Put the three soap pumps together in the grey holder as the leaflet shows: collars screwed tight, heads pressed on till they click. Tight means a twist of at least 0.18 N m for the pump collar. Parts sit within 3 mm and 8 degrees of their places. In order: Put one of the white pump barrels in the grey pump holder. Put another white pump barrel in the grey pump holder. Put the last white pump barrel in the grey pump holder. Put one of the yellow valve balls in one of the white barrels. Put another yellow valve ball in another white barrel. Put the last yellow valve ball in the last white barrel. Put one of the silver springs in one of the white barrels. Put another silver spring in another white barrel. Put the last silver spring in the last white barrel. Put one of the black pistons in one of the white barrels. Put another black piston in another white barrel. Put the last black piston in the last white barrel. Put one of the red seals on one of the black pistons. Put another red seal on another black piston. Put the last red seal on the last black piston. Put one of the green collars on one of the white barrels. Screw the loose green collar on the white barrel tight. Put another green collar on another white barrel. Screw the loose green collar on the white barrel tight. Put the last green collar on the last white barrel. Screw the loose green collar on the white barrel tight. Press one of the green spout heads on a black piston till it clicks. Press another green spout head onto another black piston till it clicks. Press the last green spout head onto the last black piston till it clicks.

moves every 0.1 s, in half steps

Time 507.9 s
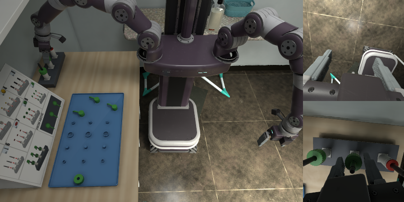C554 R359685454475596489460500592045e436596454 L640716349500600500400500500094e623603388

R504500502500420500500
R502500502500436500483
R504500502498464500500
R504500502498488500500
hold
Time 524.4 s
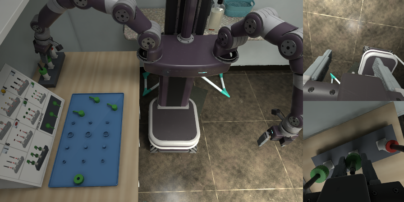C554 R360686454473596507524500597034e436594450 L640716349500600500400500500094e623603388

R504500504498578500500
R502500502500578500500
R502500502500578500500
R504500502498568500500
R504500504498554500515
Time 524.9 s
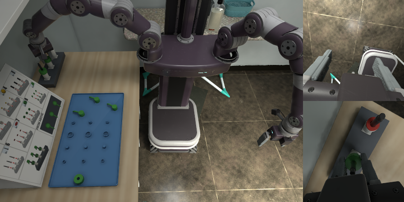C554 R360686454483596521577500564034e433599445 L640716349500600500400500500094e623603388

R504500502500530500511
R504500502500510502500
hold
R502500502500494500500
R502500502500472500500
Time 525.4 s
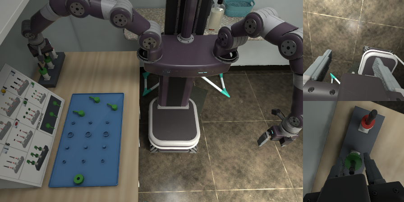C554 R360686454485596523583500556045e432600444 L640716349500600500400500500094e623603388

R502500502500448500500
R504498502500428500500
R502498500498414500500
R502498500498408500500
R502500502500406500500
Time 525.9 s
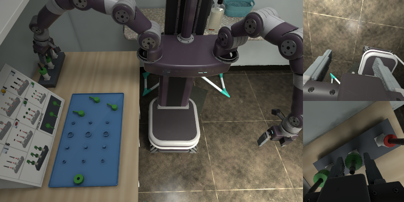C554 R360686454473596506522500598045e436595449 L640716349500600500400500500094e623603388

R502500502500406500500
R502498500500406500500
R502498500500404500500
R504500500500406500500
R504500502498420502500
